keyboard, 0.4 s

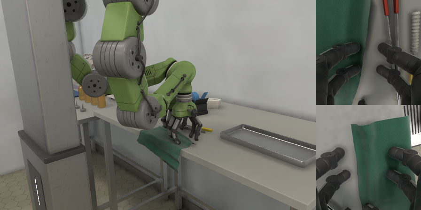R 87 427 1038, 0 100 0, -92 0 -39, 59, tips 19 -40 147, 18 35 146, -18 35 146, -18 -36 147. L 57 425 1157, 4 100 3, 79 -5 61, 24, tips 18 20 147, 18 -20 147, -18 -20 147, -18 20 147. Base. Camera 1321, -1 27 96, 100 4 0

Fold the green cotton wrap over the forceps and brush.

R> d10 r1 w4 z26 thumb 0 1 0 index 0 8 -1 middle 0 8 -1 ring 0 -7 -1 L> z2
